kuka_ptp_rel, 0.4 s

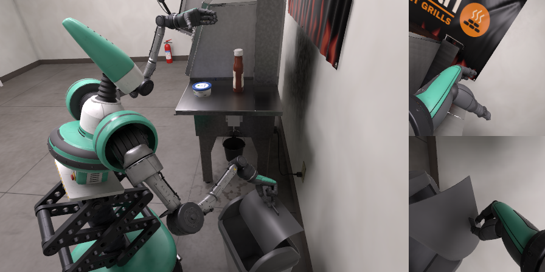R joints 30 44 -18 101 -5 -82 19, 553 -453 559, -21 -64 -74, 97 -20 -10, 0, tips 17 39 124, 16 59 127, 6 45 63, -10 42 56, -22 42 51. L joints 101 19 -17 87 84 -65 56, 612 26 1208, -13 -97 -19, -93 19 -31, 96, tips 15 12 123, 21 -106 124, 4 -106 125, -13 -107 122, -28 -104 102. Torso joints 63. Camera -41 -890 1386, 46 69 -55, 80 -59 -7

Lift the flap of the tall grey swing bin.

R: PTP_REL {A1 -0.07, A2 0.08, A3 0.07, A4 0.18, A5 0.07, A6 -0.09, A7 0.00}
R: GRIP(14.4)
R: SET_thumb({thumb_x -1.0, thumb_y -12.3, thumb_z 0.1})
R: SET_index({index_x -1.1, index_y 13.1, index_z -1.4})
R: SET_middle({middle_x 0.0, middle_y 0.0, middle_z 5.7})
R: SET_ring({ring_x 0.2, ring_y -1.4, ring_z 4.6})
R: SET_little({little_x -0.2, little_y -0.8, little_z 2.6})
